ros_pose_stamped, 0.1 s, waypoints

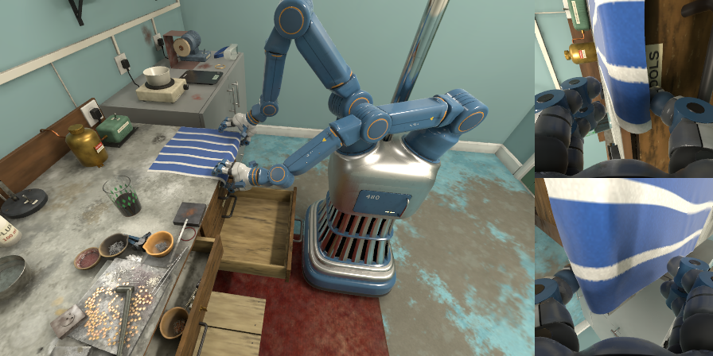R -19 -611 760, -1 -70 -71, 0 -71 71, 78, tips 0 -49 116, 15 51 118, -15 51 118. L 234 -586 754, -13 -95 -27, 4 27 -96, 39, tips 0 31 116, 15 -31 118, -15 -31 118. Camera 831 -347 1342, -72 -10 -69, -14 99 1
right_pose: {position: {x: -0.0193, y: -0.6107, z: 0.7600}, orientation: {x: 0.924, y: -0.004, z: -0.006, w: 0.381}}
right_gripper: {position: 0.0780}
right_thumb: {thumb_x: 0.0000, thumb_y: -0.0492, thumb_z: 0.1161}
right_index: {index_x: 0.0152, index_y: 0.0513, index_z: 0.1178}
right_middle: {middle_x: -0.0149, middle_y: 0.0514, middle_z: 0.1178}
left_pose: {position: {x: 0.2344, y: -0.5864, z: 0.7537}, orientation: {x: -0.057, y: -0.796, z: 0.602, w: 0.041}}
left_gripper: {position: 0.0394}
left_thumb: {thumb_x: 0.0000, thumb_y: 0.0308, thumb_z: 0.1162}
left_index: {index_x: 0.0152, index_y: -0.0312, index_z: 0.1175}
left_middle: {middle_x: -0.0152, middle_y: -0.0312, middle_z: 0.1175}

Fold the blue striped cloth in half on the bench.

right_pose: {position: {x: -0.0195, y: -0.6006, z: 0.7738}, orientation: {x: 0.924, y: -0.005, z: -0.006, w: 0.382}}
right_gripper: {position: 0.0657}
right_thumb: {thumb_x: 0.0000, thumb_y: -0.0419, thumb_z: 0.1161}
right_index: {index_x: 0.0152, index_y: 0.0452, index_z: 0.1178}
right_middle: {middle_x: -0.0149, middle_y: 0.0454, middle_z: 0.1178}
left_pose: {position: {x: 0.2346, y: -0.5804, z: 0.7661}, orientation: {x: -0.064, y: -0.795, z: 0.602, w: 0.046}}
left_gripper: {position: 0.0241}
left_thumb: {thumb_x: 0.0000, thumb_y: 0.0216, thumb_z: 0.1163}
left_index: {index_x: 0.0152, index_y: -0.0237, index_z: 0.1176}
left_middle: {middle_x: -0.0152, middle_y: -0.0237, middle_z: 0.1176}
